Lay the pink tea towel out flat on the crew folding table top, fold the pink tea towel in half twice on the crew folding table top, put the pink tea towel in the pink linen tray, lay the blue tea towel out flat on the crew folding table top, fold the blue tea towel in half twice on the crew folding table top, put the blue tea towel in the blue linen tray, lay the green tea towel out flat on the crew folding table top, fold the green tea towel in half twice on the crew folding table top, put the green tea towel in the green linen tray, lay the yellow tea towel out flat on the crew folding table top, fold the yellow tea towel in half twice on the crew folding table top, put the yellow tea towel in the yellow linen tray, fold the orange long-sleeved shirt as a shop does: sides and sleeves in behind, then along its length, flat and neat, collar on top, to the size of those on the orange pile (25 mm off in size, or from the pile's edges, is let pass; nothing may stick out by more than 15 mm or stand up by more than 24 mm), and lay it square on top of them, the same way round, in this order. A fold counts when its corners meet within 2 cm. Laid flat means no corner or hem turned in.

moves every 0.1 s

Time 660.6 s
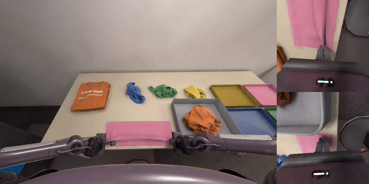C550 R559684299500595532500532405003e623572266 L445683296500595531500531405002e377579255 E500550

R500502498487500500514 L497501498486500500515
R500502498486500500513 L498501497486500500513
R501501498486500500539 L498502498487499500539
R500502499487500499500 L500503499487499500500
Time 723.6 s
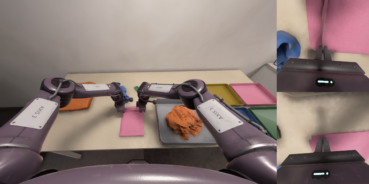C550 R504684355491600500500500400005e548571309 L468684354509600500500500400009e424567308 E500550

R499501501 L499501502
R499501502500500499519 L500501503500500500508
R499502503 L500501503
R499502503500500500525 L499500503500500500508
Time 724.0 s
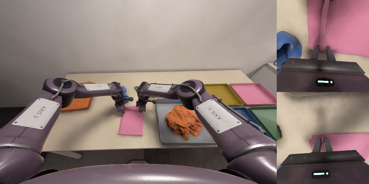C550 R504684356492600500500500400021e546571309 L468684356509600500500500400024e425568308 E500550

R499501503 L498500503
R499501503500500500508 L499500503500500500508
R499501503 L499501503
R499501503 L499501503
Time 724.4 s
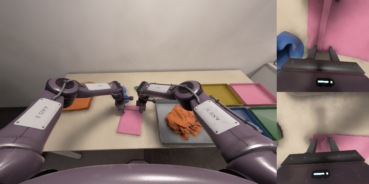C550 R504685357491600500500500400041e545572308 L468684357509600500500500400040e427568308 E500550

R499501503 L498501503
R499500502 L499500501
R500496501 L499497500e505501501
R500489500 L499490499e501497501
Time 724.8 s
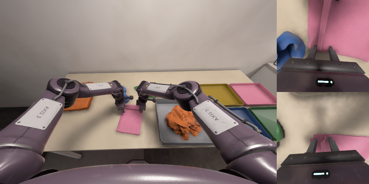C550 R504684359491600500500500400041e544572308 L468684358509600500500500400040e427568308 E500550

R499482500 L499482498
R499479499 L500478499
R499480498 L500480499
R499485499 L499486499
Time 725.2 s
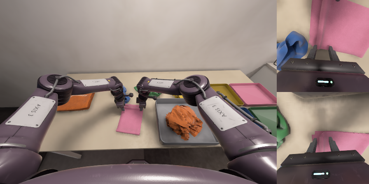C550 R504675359491600500500500400041e549566310 L468675359509600500500500400040e423564309 E500550

L499494499
hold
hold
hold
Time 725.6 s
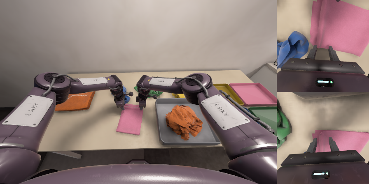C550 R504674359491600500500500400041e549565311 L468673359509600500500500400040e423563309 E500550

R499503495500503498482 L498503500500503502482
R498506492500506496460 L497507501501506504460
R498509491500508494500 L498510502501508505500
R498512492500508494500 L497512503500508506500
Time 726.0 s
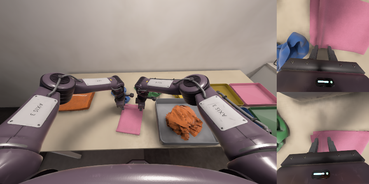C550 R503676356497600500492500400024e547566310 L468676360504600500492501400025e427564309 E500550

R499514496500505496500 L499512503500505504500
R500513500 L500510502
R501511503 L499508502
R500509505 L499507501
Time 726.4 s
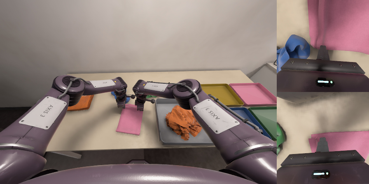C550 R504681356500600500488500401000e542571308 L468680361500600500488500401000e433567310 E500550

R500506506 L499506501
R499505506 L499505502e512509499
R500504507 L499505502e512509498
R500503507 L499505500
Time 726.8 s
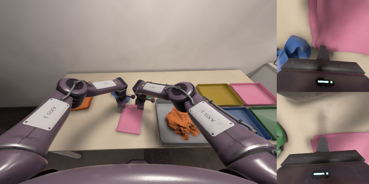C550 R504683359500600500488500401000e538573307 L468682362500600500488500401000e435570309 E500550

R500503506 L500504501
R500505504 L499505500
R500504505e491509494 L499504500
R499504505e490510493 L499503500
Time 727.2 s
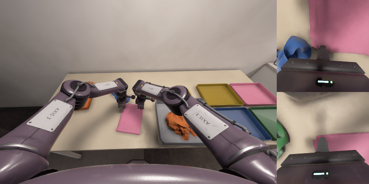C550 R505685362500600500488500401000e533576305 L468684363500600500488500401000e437572309 E500550

R499504503e494507495 L499503500
R499504502e497505498 L498503500
Re500503499
L498502499
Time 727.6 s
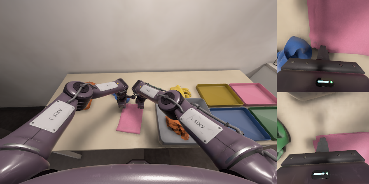C550 R504685363500600500488500401000e530579303 L468685364500600500488500401000e439573309 E500550

hold
L498502498
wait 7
R499501501 L498500498
R499498501500500500525 L498497498500500500525
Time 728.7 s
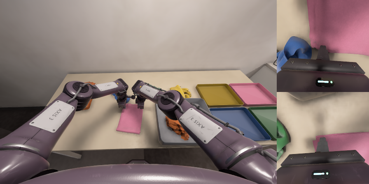C550 R504685363500600500488500401000e530579303 L468685364500600500488500401000e438573309 E500550

R499491501 L498490499
R499483500500501500540 L498483500500500500540
R500479500500501499540 L499479500500500500540
R499480499500500500540 L499480499500500500540
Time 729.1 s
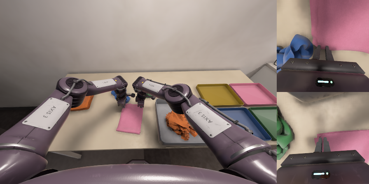C550 R505679363500600500487500401012e536573306 L468678364500600500488500401023e434568309 E500550

R499487499500500500538 L499486498500500500527
R499494499 L498493499
hold
hold
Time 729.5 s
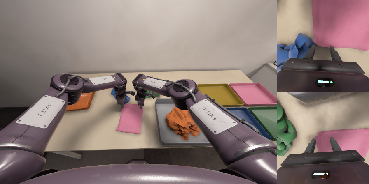C550 R505675363500600500487500401050e539570308 L468674364500600500488500401050e433565310 E500550

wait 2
R499500499
L499500498
L499500497
hold
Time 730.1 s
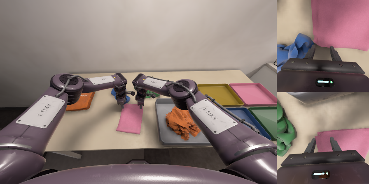C550 R505675363500600500487500401050e539570308 L468674364500600500488500401050e432565310 E500550

hold
hold
R498501501501499502500
R497500504502499505495
R495499508503500510500
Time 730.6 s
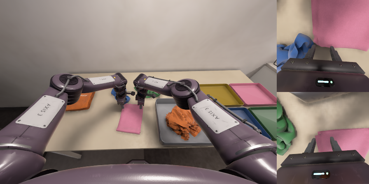C550 R504675364497600501488501401050e542570309 L468674364500600500488500401050e433565310 E500550

R493498511503500514491
R493498513504499516500
R492498513505499517487
R492498514504499518500
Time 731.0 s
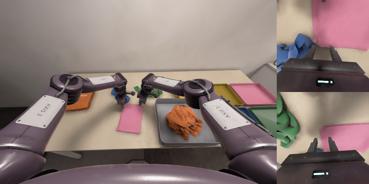C550 R501674369474596507489504401037e554571309 L468674364500600500488500401050e432565310 E500550

R492497514504499518496
R492496514505499518500
R492497514505500518496
R492497514505500518500
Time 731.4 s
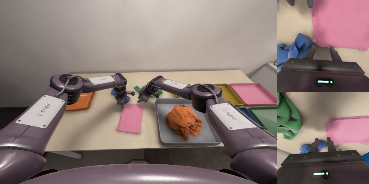C550 R498672376449585512488507401029e561575307 L468674364500600500488500401050e432565310 E500550

R493497514505499518496
R493497513504499517500
R493496511504500515500
R495497508503500511500
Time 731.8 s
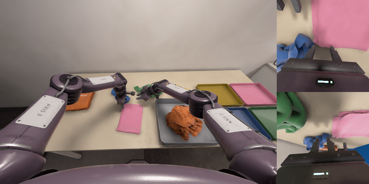C550 R495670382429569516487510401025e559582305 L468674364500600500488500401050e432565310 E500550

R497498504502500507500
R498499500
R499499499501500501500
hold
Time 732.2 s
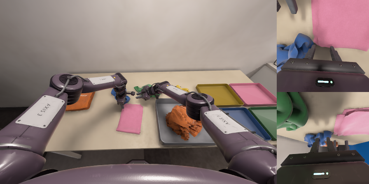C550 R494670384425564517487511402025e557584304 L468674364500600500488500401050e432565310 E500550

hold
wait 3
R499500497
hold
R500500498
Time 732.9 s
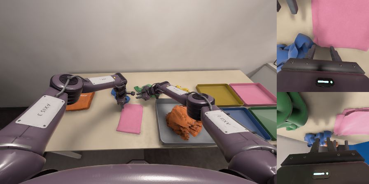C550 R494670383425563517487511402025e558584304 L468674364500600500488500401050e432565310 E500550

hold
hold
R500500498500498499500 L496499497501500500500
R501499497501496497500 L493498496501499500503
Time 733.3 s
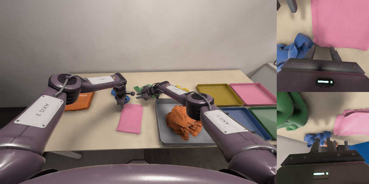C550 R495670383425564516489512401025e557584304 L467674363500600501488501401050e431564310 E500550

R501498495503493494500 L487496494502499500500
R501499492505489492500 L482495491503499500500
R502499492505487491500 L479494490503498499495
R501498491505486490500 L478493491504498499500
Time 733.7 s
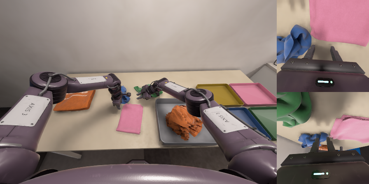C550 R496669381431572509507518402025e556580306 L460671360500600505491505401053e420561308 E500550

R502498492506486490500 L478493491504499500500
R503499492505487490500 L479493490503499500504
R504499492505487490500 L480492491503498500500
R503499493506486490504 L480492491504498499500
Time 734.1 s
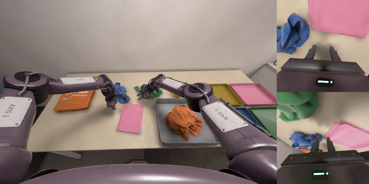C550 R497668378440580503527523407025e554574308 L452668357500600510493510401047e408558304 E500550

R503499493505486490500 L479492490504499499500
R503499493505486490500 L478492489503499500500e484489492
R503499493505486490500 L478492490503498500503e486489492
R505499494505487490505 L479491492503498500500
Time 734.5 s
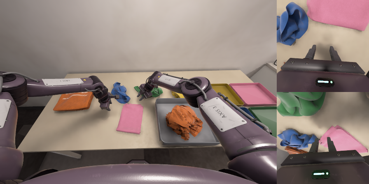C550 R500668376454589498552525418030e551569310 L442663353500599516495516401047e398554298 E500550

R503498494506487490500 L479492492504498500500
R503499493506486490497 L478494491504498500495
R503499494505486490500e494493501 L478493491503499499500
R503498495505487490500e493495501 L479493491503499499494
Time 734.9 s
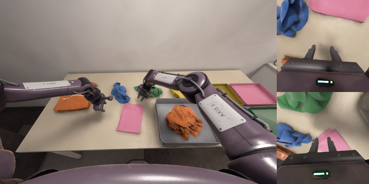C550 R502667374469595497572522434030e548564311 L434659350500598521498521402050e389551291 E500550

R504498496505487490503e495494501 L479493491503498499504
R504498495505486490500e496494501 L480492492503498499500
R503500494505485492500e498497500 L482491493503498496500
R501501495504484494500e498498500 L484491496502498491500e483502478
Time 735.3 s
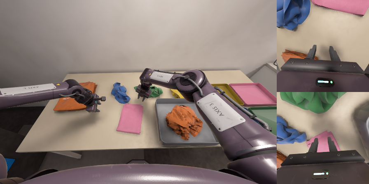C550 R503667372481598499587516453033e545562311 L426656347504597526502526403044e380550282 E500550

R501503495503484495495e497501500 L486492498500498487500
R500504495502483497500e499503499 L487491500500498485500
R499504496501483498500e499503499 L489488502500498483500
R500506495501483497505e498504499 L490490501499498483500
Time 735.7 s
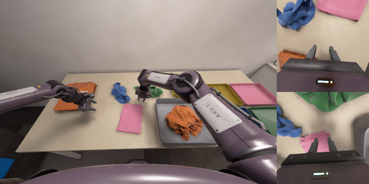C550 R504668370486599498596513474033e542562310 L422651347523594526509524403044e373551270 E500550

R500504495502483497500e499503499 L490489502500498483500
R500503495502483498500e501502499 L490488502500498483500
R500505495501482498500e500503500 L489489502499498483500
R499505495501482498500e500503500 L488489502499498482500
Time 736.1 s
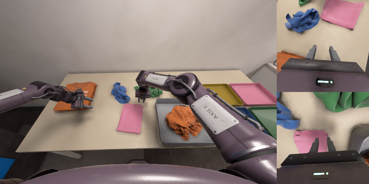C550 R504669368491600497599510504028e540563310 L417645348548584526519519404044e371551264 E500550

R499504495502483497500e502502500 L488488503500498482500
R500504496502483497500e502502499 L488487503500498483500
R500505495502483498500e501503500 L489488502500498483500
R500505496502483498500e501503500 L488487503500498483500
